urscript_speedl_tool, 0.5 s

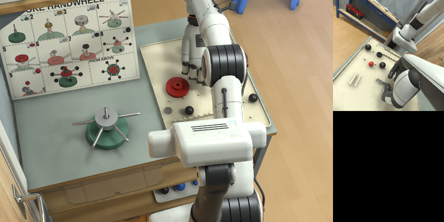R 166 1413 1059, 0 100 0, 9 0 -100, 8, tips 24 46 155, 25 88 157, 9 62 105, -14 56 93, -30 56 85. Base. Camera 2333, 3 84 54, 100 -3 0

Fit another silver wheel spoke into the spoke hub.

speedl(in_tool([0.000, -0.003, 0.031, 0.00, 0.00, 0.00]), a=5)
rq_move(242)
set_thumb([0.000, 0.003, 0.000])
set_index([0.000, 0.000, 0.000])
set_middle([0.000, 0.000, 0.000])
set_ring([0.000, 0.000, 0.000])
set_little([0.000, 0.000, 0.000])
set_base([0.000, 0.000, 0.000])
